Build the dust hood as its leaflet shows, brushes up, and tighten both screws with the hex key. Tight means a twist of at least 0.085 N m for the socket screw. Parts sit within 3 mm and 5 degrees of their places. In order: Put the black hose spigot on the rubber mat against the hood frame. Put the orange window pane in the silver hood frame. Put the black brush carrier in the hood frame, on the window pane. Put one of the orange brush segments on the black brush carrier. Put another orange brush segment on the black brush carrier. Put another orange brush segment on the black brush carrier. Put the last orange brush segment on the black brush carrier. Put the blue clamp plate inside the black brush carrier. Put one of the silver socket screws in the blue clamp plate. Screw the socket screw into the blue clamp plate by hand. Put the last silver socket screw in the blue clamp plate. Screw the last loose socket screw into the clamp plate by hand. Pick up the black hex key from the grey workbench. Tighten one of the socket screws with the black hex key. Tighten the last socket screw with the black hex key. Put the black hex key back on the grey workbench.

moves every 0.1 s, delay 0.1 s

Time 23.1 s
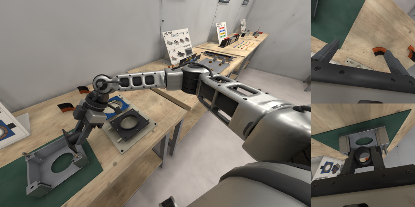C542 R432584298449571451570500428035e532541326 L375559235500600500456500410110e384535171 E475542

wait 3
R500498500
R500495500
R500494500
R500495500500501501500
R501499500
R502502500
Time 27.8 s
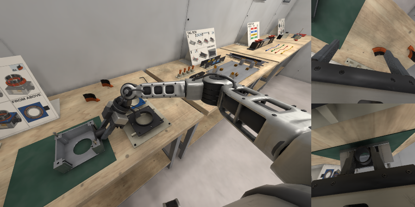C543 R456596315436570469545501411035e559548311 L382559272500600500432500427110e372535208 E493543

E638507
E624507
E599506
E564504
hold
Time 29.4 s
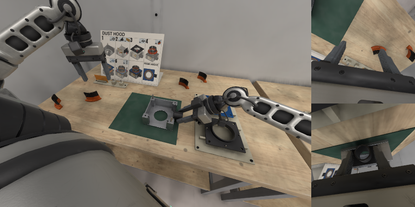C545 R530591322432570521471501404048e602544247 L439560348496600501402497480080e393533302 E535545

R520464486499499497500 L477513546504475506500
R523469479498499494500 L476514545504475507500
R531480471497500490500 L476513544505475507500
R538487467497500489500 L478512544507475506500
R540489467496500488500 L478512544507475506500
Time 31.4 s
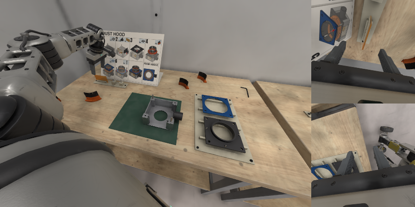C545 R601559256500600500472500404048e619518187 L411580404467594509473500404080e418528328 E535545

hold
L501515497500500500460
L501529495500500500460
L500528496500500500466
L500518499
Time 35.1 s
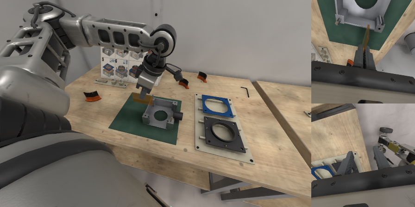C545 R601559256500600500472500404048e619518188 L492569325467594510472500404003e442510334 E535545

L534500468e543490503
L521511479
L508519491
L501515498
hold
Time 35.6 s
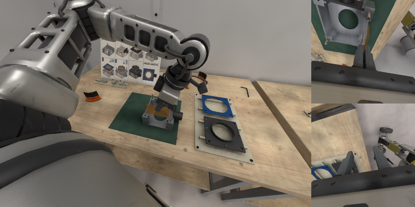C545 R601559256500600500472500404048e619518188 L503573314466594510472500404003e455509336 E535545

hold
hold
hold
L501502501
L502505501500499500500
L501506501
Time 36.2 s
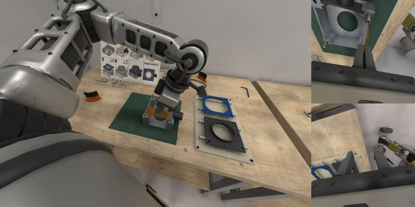C545 R601559256500600500472500404048e619518188 L503575314467594509472500404003e456510336 E535545

L501506501
L501506501
L500506500
L500506500
L500506500
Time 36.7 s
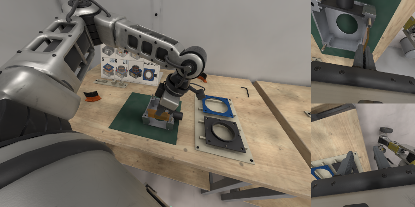C545 R601559256500600500472500404048e619518188 L503578314467594509472500404003e456512336 E535545

L501507500
L501499500
hold
hold
hold
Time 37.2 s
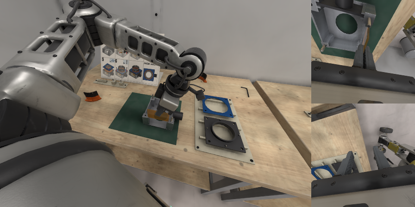C545 R601559256500600500472500404048e619518187 L503578314466594509473500404003e457512336 E535545

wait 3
L501500500501500499500
L500501500501499498500
L500503500
L500505501
L500505501
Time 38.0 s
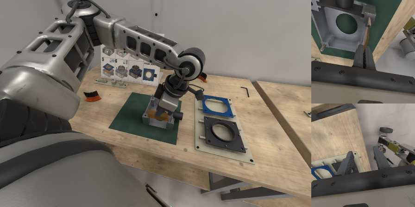C545 R601559256500600500472500404048e619518188 L503579314468594510473501404003e456512337 E535545

L500505501
L500506501
L500506501
L500505501
L500505501
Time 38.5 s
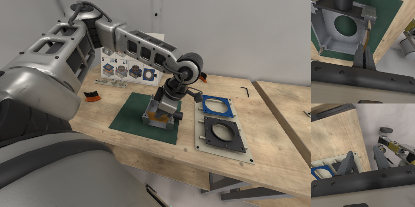C545 R601559256500600500472500404048e619518188 L503582314468594509473500404003e456514337 E535545

L500505501
L500505501
L500505501
L500506501
L501506500
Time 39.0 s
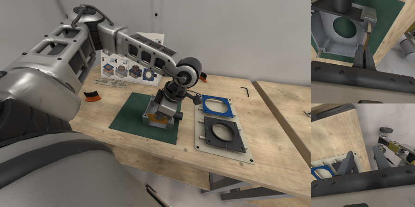C545 R601559256500600500472500404048e619518188 L503585314468594509473501404003e456515337 E535545

L501505500
L500505500
L500505501
L500505501
L500506501
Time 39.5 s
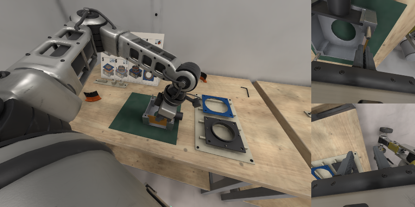C545 R601559256500600500472500404048e619518188 L503588314468594509473501404003e457517337 E535545

L500506501
L500505501
L500503501
hold
hold
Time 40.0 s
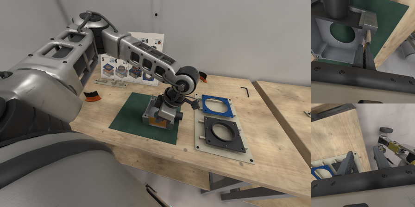C545 R601559256500600500472500404048e619518188 L503590314468594509473500404003e458518338 E535545

L500500500500500500500
hold
hold
hold
L500500500500500500517
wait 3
L502494500499502500500
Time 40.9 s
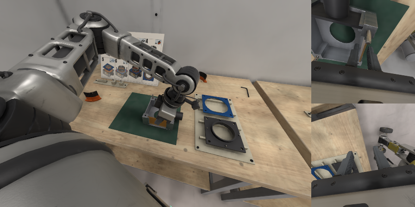C545 R601559256500600500472500404048e619518188 L503590314468594510473501404020e458518338 E535545

L507478499498506499500
L517470498495513498540
L532480496491526496540
L544493495488537495540
L549498494487541495530
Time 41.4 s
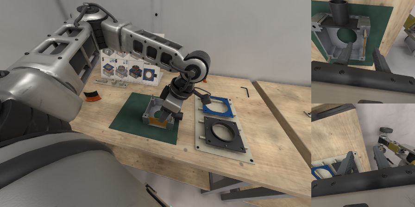C545 R601559256500600500472500404048e619518188 L514580313475596508446493416073e464515337 E535545

L550498495489542494500e529505497
L550498495490542493500e529503495
L550499494491542492500
L550500493493543492500
L546505494495540492500
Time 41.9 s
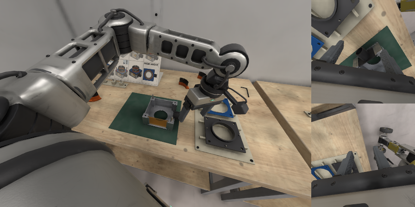C545 R601559256500600500472500404048e619518188 L538579310489599503404490474090e477518335 E535545

L537513495497533493500
L525517497498523494500
L512511499499511497500
L503503500500503499500
L500500500
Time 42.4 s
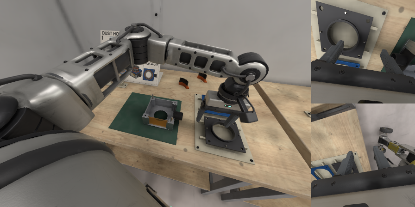C545 R601559256500600500472500404048e619518187 L555584307500600500404500526090e487524332 E535545

hold
L500506500500500500460
L501519498500500500460
L502527498500499500460
L501523498500499500490
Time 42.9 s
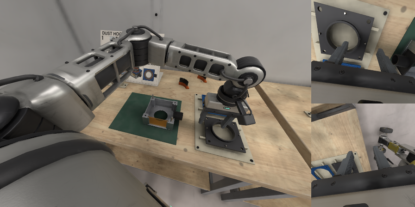C545 R601559256500600500472500404048e619518188 L555590306500600500404500526046e488527332 E535545

L500515499
hold
L500502501
L500500501500500500460
L500500500500500500460
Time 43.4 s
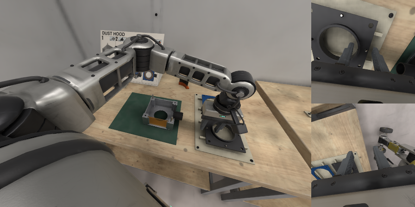C545 R601559256500600500472500404048e619518188 L555595306500600500403500526031e489529331 E535545

L500500500500500500490
L500500500500500500490
L500500500500500500490
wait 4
L497483501
L492467504
L480466511
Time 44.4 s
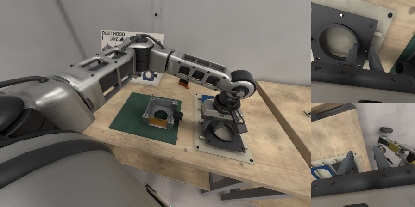C545 R601559256500600500472500404048e619518187 L554590307500600500403500526027e486526332 E535545

L465474517
L457479522
L454482525500501500500e450489509
L453483526
L453484525500500500500
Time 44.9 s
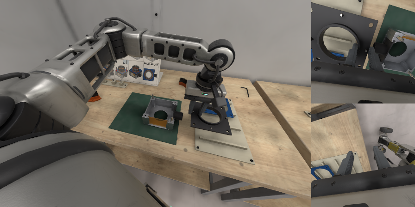C545 R601559256500600500472500404048e619518187 L534577318501600500404501527027e461520338 E535545

L453485524
L453486525
L453487524
L454488522
L458495520
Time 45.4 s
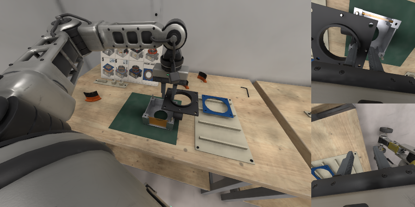C545 R601559256500600500472500404048e619518187 L509570331501600500404501526027e434521334 E535545

L465504518
L479515511e481505492
L493521503
L500514500
L500505500
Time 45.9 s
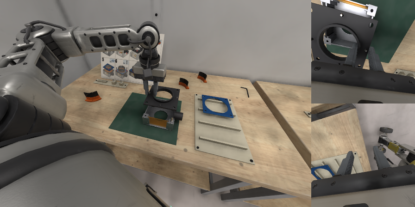C545 R601559256500600500472500404048e619518187 L496576337500600500404500527027e424524331 E535545

hold
hold
L498500490500501499500
L495502481
L495505484
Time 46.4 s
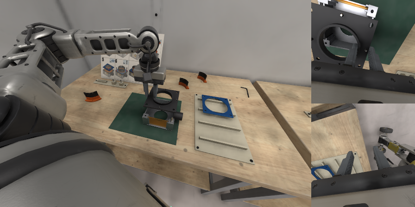C545 R601559256500600500472500404048e619518187 L495576334501600500404501527027e422525330 E535545

L498508492500500500500
L500506497
hold
hold
hold
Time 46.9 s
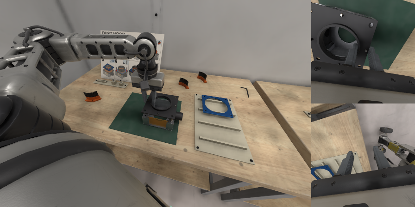C545 R601559256500600500472500404048e619518187 L495579331501600501404501527027e422525330 E535545

L500502500
L500504500
L500505500
L500505500
L500504500
L500504500
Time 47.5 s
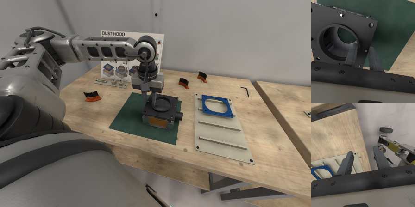C545 R601559256500600500472500404048e619518187 L495581331501600501404501527027e422526330 E535545

L500505500500500500500
L500505500
L500504500
L500504500
L500504500
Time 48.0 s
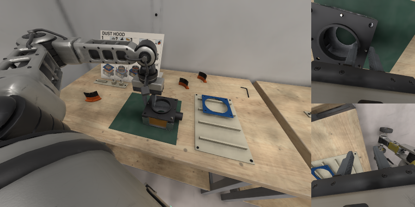C545 R601559256500600500472500404048e619518187 L494584331501600501404501527027e422527330 E535545

L500504500
L500505500
L500504500
L500502500
hold
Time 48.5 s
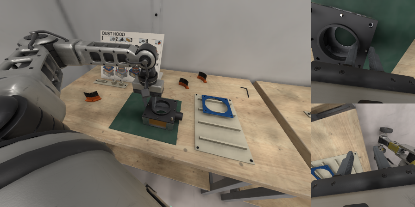C545 R601559256500600500472500404048e619518188 L494586331501600501404501527027e422528330 E535545

hold
L500500500
hold
hold
hold
L500500500500500500515
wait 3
L497494500500499500500
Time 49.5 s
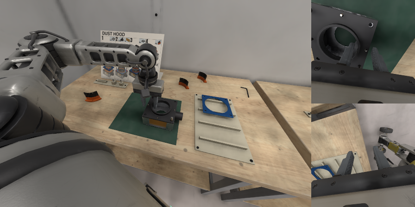C545 R601559256500600500472500404048e619518187 L494586331501600501404501527042e422528330 E535545

L491481501500498500500
L480474502500495500538
L463484504500492500500
L451496507500490500500
L448502508500489500500
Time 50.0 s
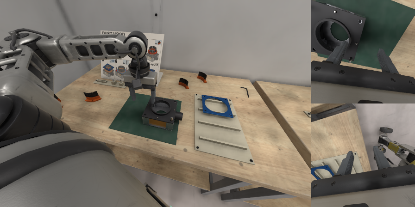C545 R601559256500600500472500404048e619518187 L482578333501600501402501518080e408528321 E535545

L448502508500488501500
L448502508499488501500
L448502507499488500500
L448502507500488500500e476510458
L448502507500489501500e481510462
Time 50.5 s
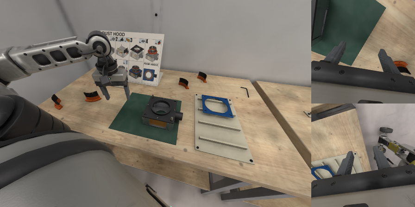C545 R601559256500600500472500404048e619518187 L454579337501600500400501496080e390533298 E535545

L448503508500489501500e486508466
L447503507500488501500e489506468
L447502507500488501500e490505469
L448501507500489500500e494505475
L449501507500489500500
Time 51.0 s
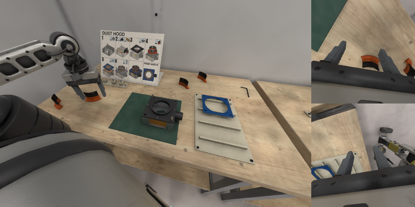C545 R601559256500600500472500404048e619518188 L425580341501600500403501474080e384536281 E535545

L449501508500488501500
L448501508500488501500
L447502507500489501500e499502493
L447501507500489501500e499501494
L448500507500488500500e500500499
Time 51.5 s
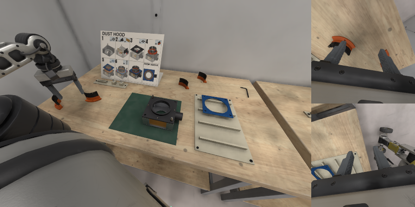C545 R601559256500600500472500404048e619518187 L396581345501600500411500454080e383537275 E535545

L449500507500488500500e501500504
L453504507500490501500
L462512506500492501500
L474516504501494501500
L488510502
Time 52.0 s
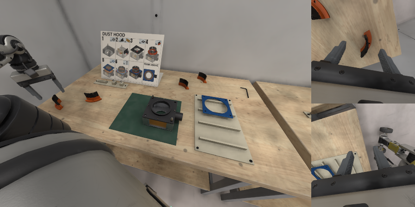C545 R601560256500600500472500404048e619518187 L373584349501600499421501439080e384537278 E535545

hold
L500499501500500501500
hold
hold
L501500500
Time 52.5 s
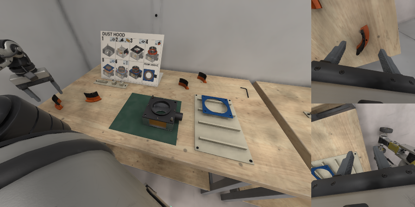C545 R601560256500600500472500404048e619518187 L370586349500600500422500437080e384537278 E535545

L501501500500500500460
L501513500500500500460
L502528499500500500460e500507498
L502530499e500507499
L501523499e500504500
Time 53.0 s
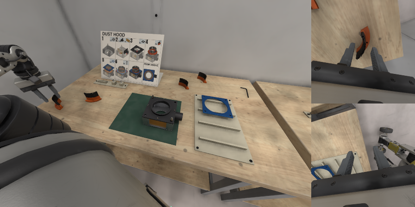C545 R601559256500600500472500404048e619518187 L371594349500600500422500437040e384538278 E535545

L501512499e500503501
hold
L500501500
L500500500500501500468
L500500500
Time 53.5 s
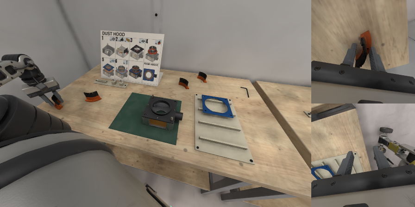C545 R601559256500600500472500404048e619518187 L371598349500600500422500437018e384539278 E535545

L500500500500500500500
hold
hold
hold
L504485500500501500500
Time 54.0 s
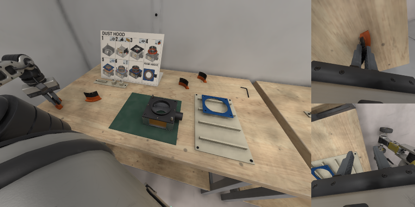C545 R601559256500600500472500404048e619518187 L371598349500600500422500437009e384539278 E535545

L512472499500503500500
L528475496500506500500
L543485494500509500500e499502493
L549491493500511500500e499502493
L550493492499511499500e500502498
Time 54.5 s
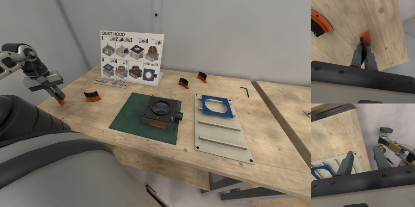C545 R601559256500600500472500404048e619518187 L385588347499600501416500446009e383537275 E535545

L551492492499511499500e500500501
L552491494500512499500e501498507
L552491493500512499500e502500511
L552490493500511499500e502500513
L552490493500511500500e504498520
